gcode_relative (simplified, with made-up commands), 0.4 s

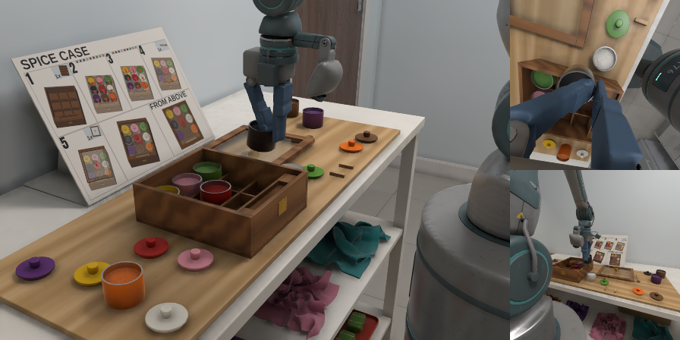R 427 125 940, 2 -1 -100, -97 -23 -2, 4. Base. Camera -175 806 1270, 63 -66 -41, -72 -69 0

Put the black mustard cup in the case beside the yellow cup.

G91 G1 X-6.5 Y92.5 Z1.0 A0.3 B-2.4 C-0.1 S0.0
